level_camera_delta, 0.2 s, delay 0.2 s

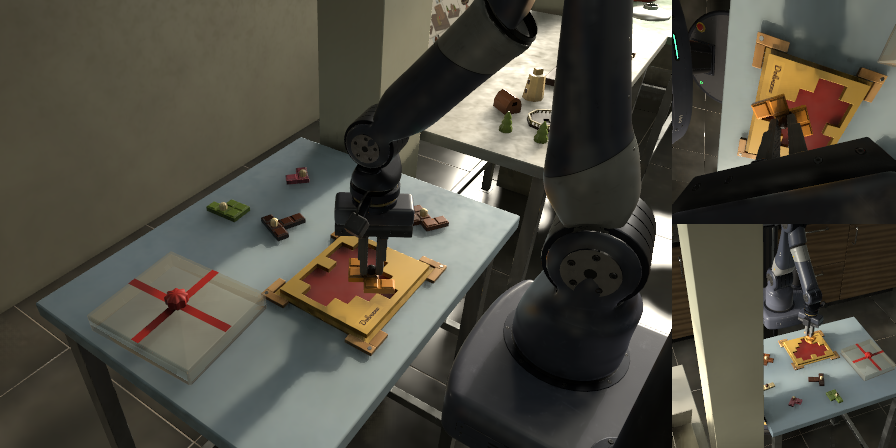R 54 590 680, 0 100 0, -100 0 5, 13. Base. Camera 660, 0 60 80, 100 0 0

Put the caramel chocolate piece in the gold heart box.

R513500519500532500496 B500500500
